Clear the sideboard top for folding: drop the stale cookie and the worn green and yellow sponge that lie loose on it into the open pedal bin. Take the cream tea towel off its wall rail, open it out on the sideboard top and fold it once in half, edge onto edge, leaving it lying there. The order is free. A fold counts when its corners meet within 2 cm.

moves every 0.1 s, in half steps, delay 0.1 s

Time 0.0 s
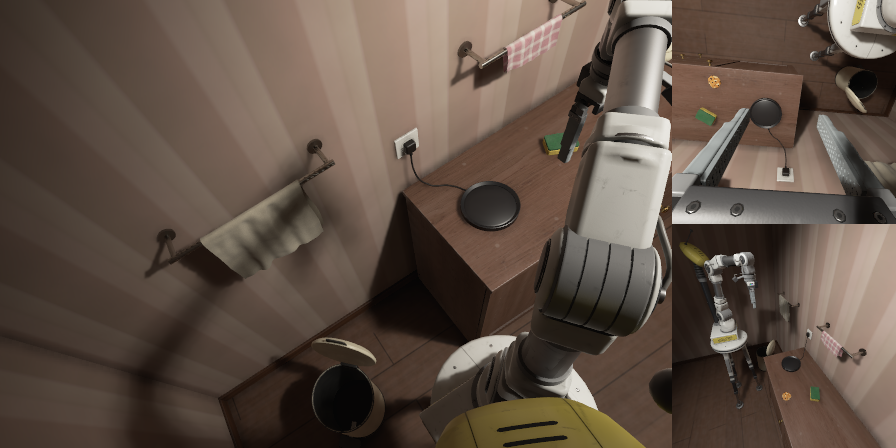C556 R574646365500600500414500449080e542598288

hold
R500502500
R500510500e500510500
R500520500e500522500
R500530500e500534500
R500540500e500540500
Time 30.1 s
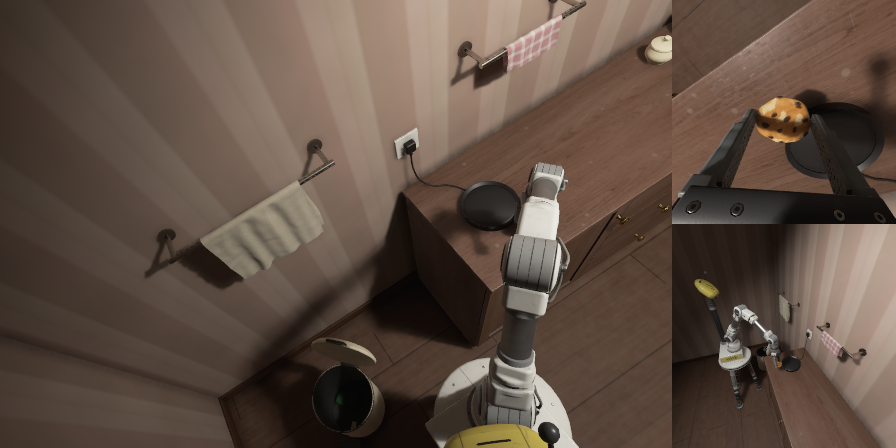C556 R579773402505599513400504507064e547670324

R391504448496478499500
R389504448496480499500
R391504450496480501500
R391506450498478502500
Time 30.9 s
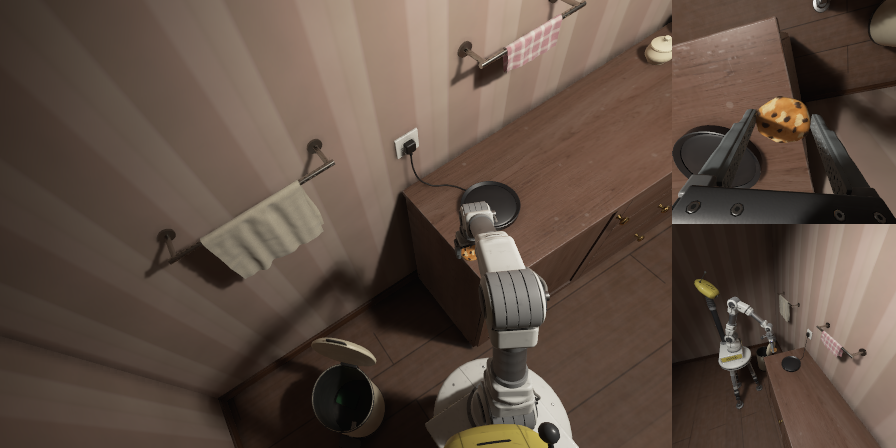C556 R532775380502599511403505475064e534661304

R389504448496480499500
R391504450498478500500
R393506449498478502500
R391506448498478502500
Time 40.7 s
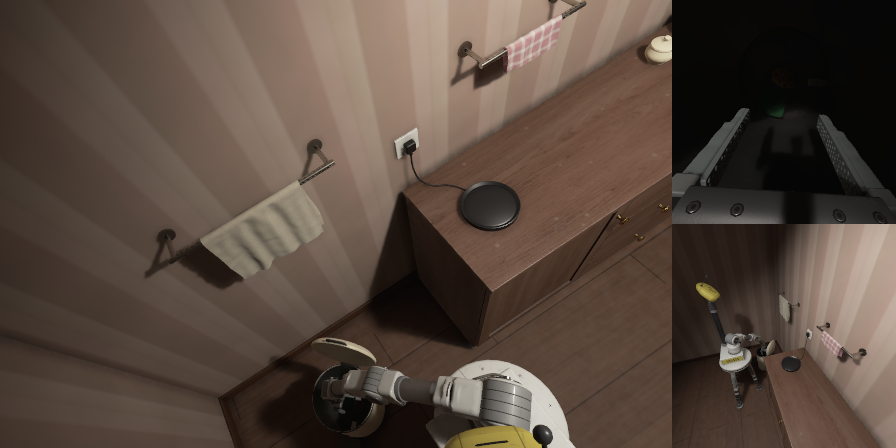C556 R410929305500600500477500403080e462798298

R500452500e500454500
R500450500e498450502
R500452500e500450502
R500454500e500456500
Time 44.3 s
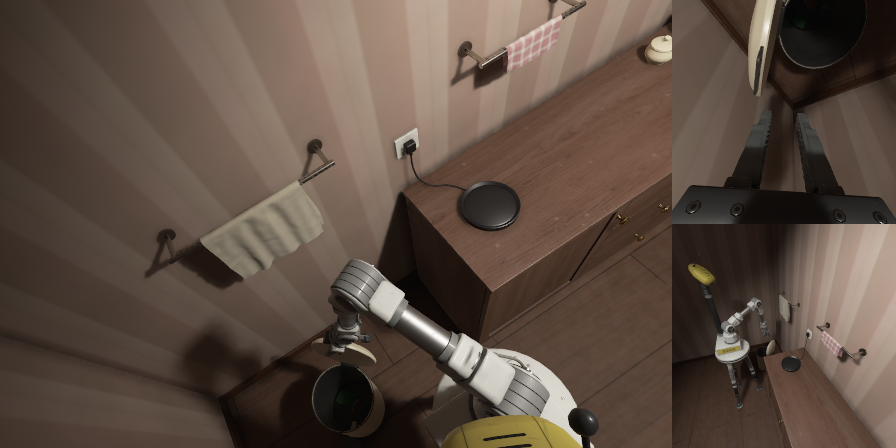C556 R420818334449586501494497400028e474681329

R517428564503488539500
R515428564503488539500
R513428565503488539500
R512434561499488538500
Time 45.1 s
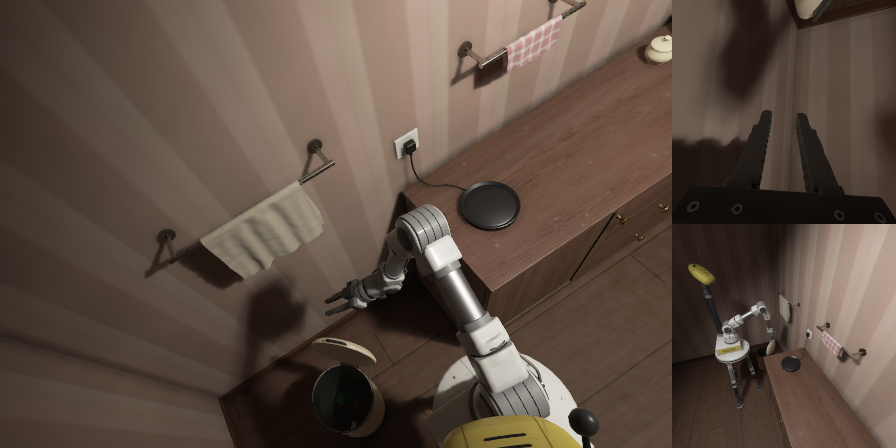C556 R424791358412547489511498401028e507680353

R503440551493486539500
R503438551493486539500
R503438551491488539500
R501438553491488539500
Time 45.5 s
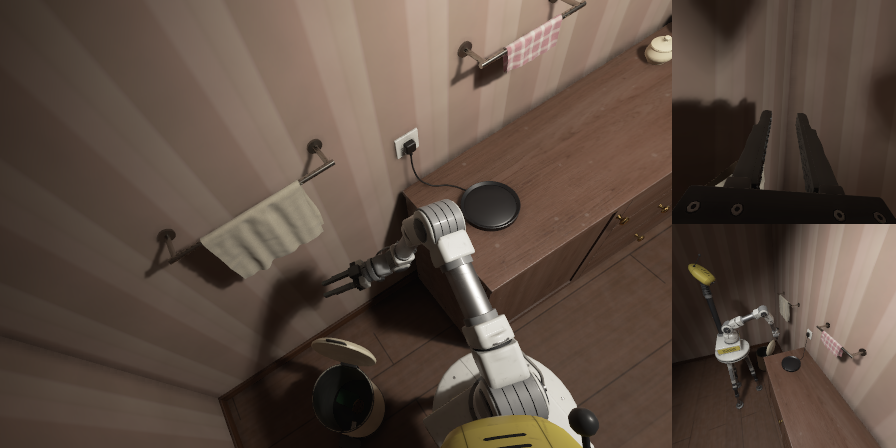C556 R425778368405522479521497402028e514687359

R499440553493488539500
R493442550493486539500
R491444549493488539500
R484450544491492539500
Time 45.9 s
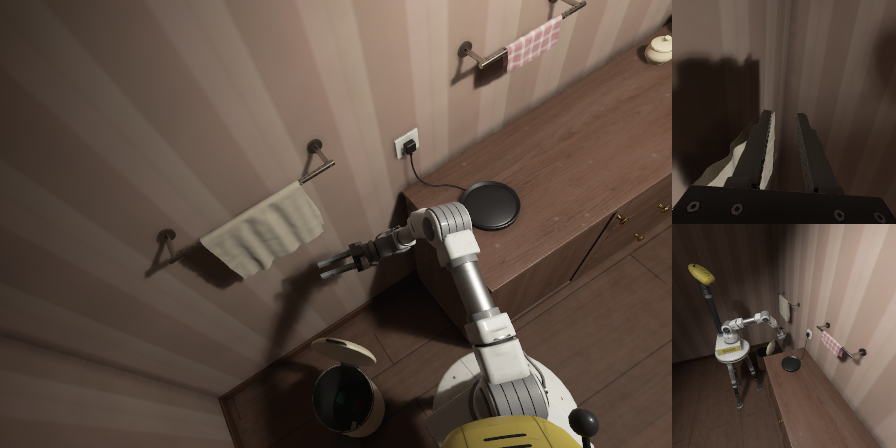C556 R424768377405498470530499405028e517696363

R481454541489498539500
R475458540487500538500
R475462538487502536500
R477470528489502530500
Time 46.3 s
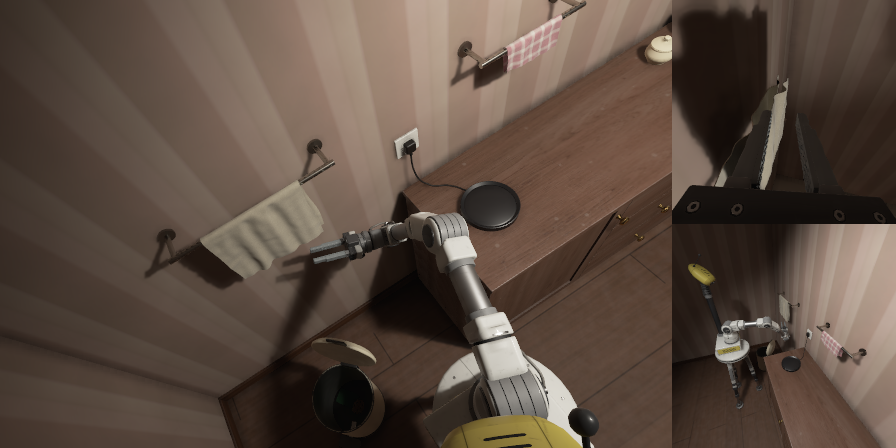C556 R419758386410468469532500405028e516714366

R482480519492502521500
R490488508496502511500
R497496504
hold
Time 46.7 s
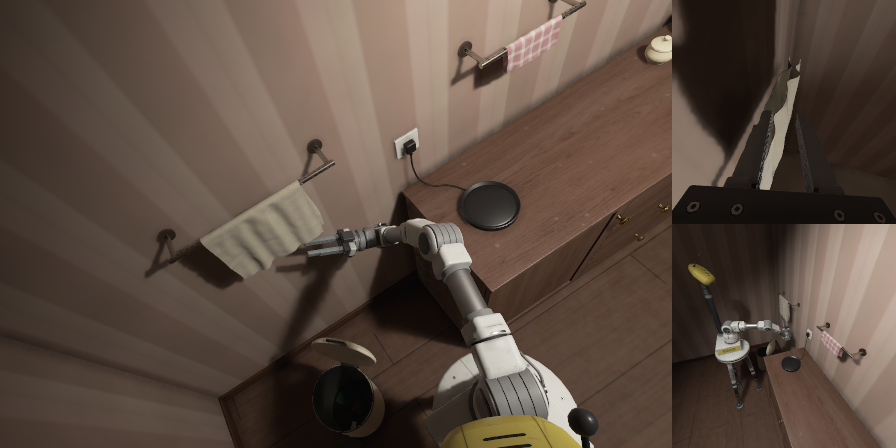C556 R417755389414458471532500405028e514720365

hold
R491500496
R477498490
R462494483
R457492480
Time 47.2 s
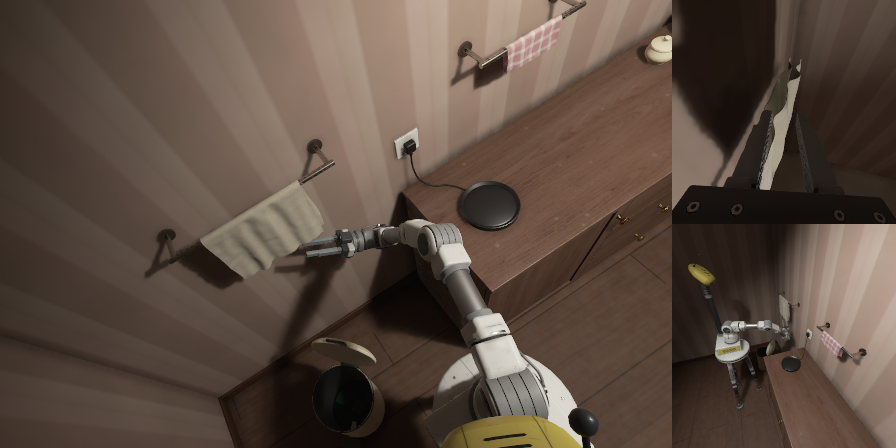C556 R414755388414458472531500405028e512720365

R460488483
R470484489
R476478496
R479474502
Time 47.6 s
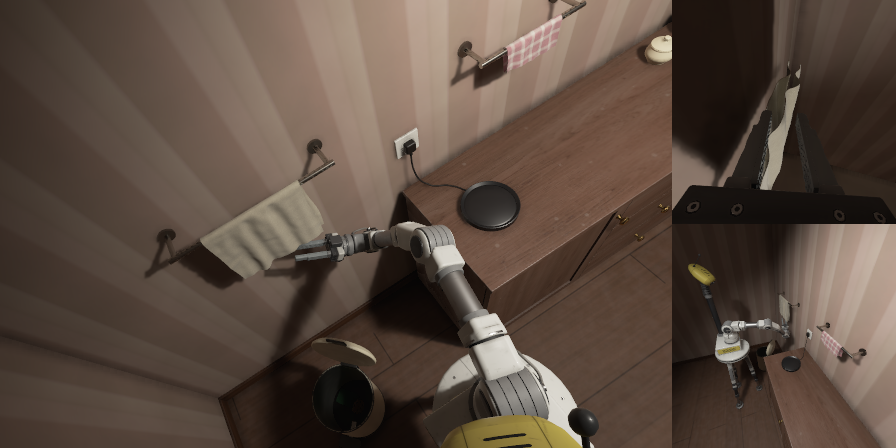C556 R407752385414458472531500405028e508719364

R477474504
R471476501
R465476494
R459476489
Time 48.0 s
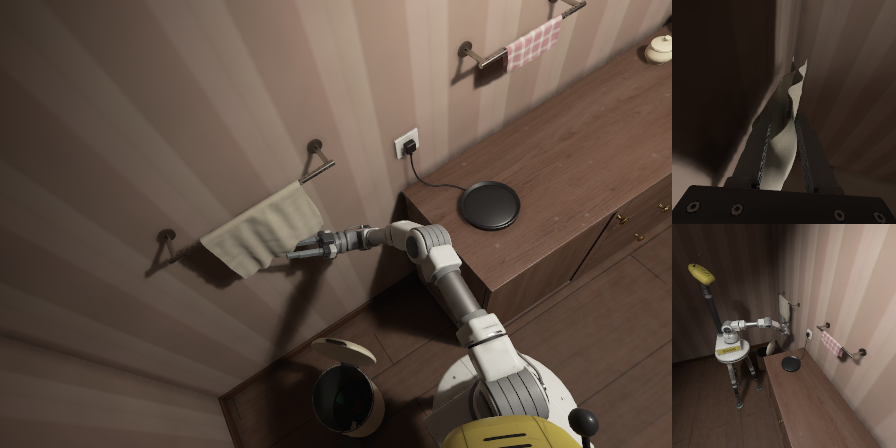C556 R402747385414458472531500405028e505716362

R454474486
R454476484
R464480487
R477488492
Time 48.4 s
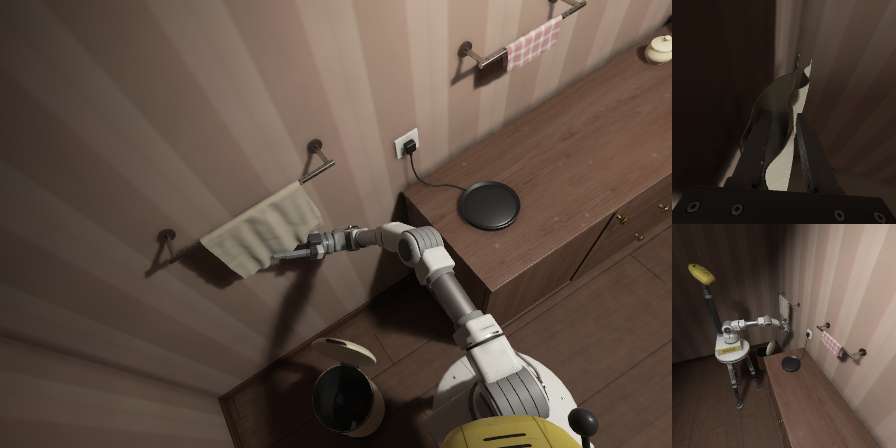C556 R394742383414458472531500405028e501715361

R489494496
hold
hold
hold
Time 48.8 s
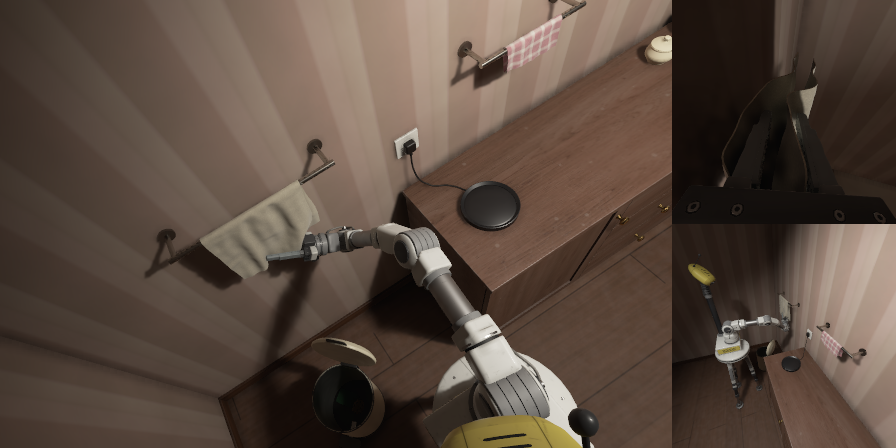C556 R391741381414458472531500405028e499714360

hold
R500500500500500500490
R500500500500500500490
R500500500500500500490
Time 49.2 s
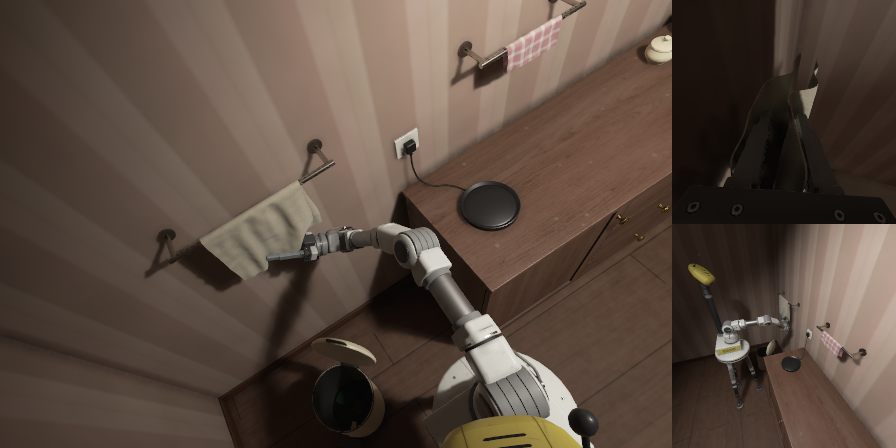C556 R391741381414458472531500405019e500714360

R500500500500500500491
R500500500500500500494
hold
R500500500500500500495
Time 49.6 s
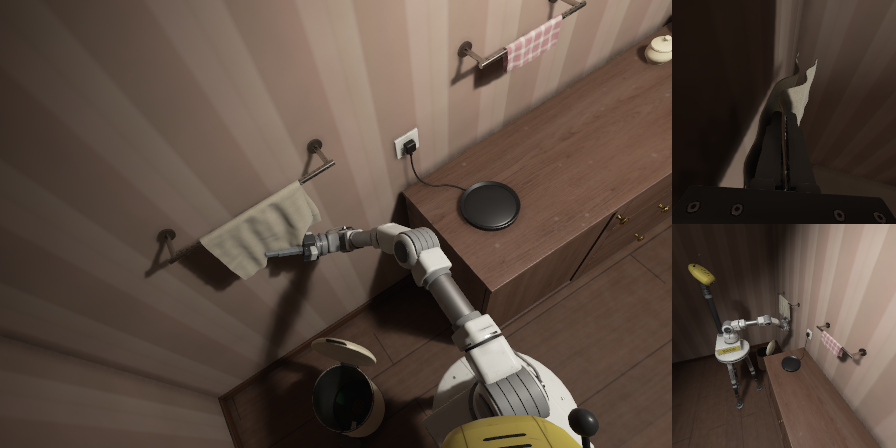C556 R391741381414458472531500405004e500714360

hold
hold
hold
hold
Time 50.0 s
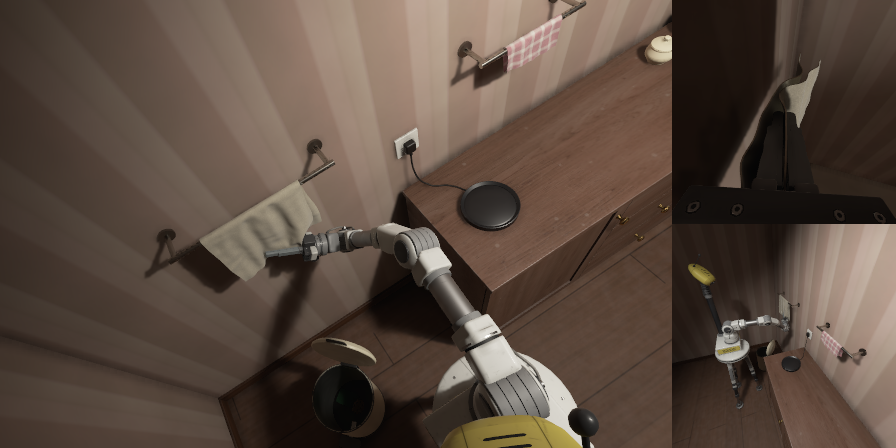C556 R391741381414458472531500405002e500714360

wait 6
R500502500
hold
hold
hold
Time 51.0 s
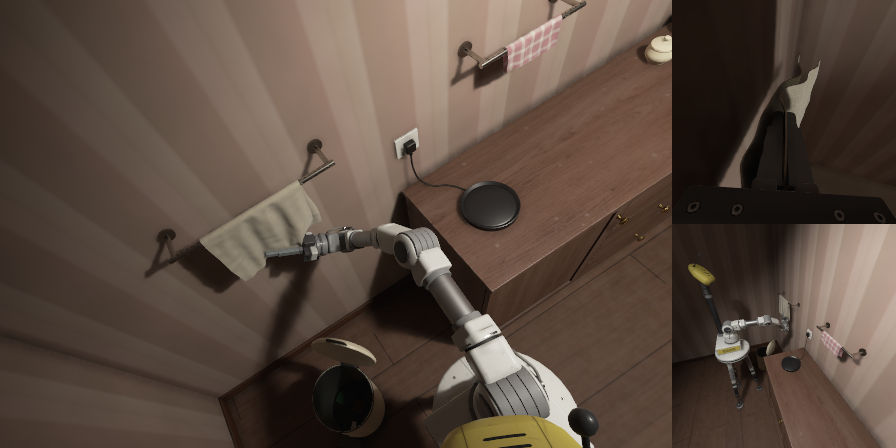C556 R391741381414458472531500405002e499715360

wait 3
R500498502498500500500
R503494507494502499500e511498506
R506490511490506498500e523492510
R510486512487508496500e534484514
R511478508481508495500e538476515
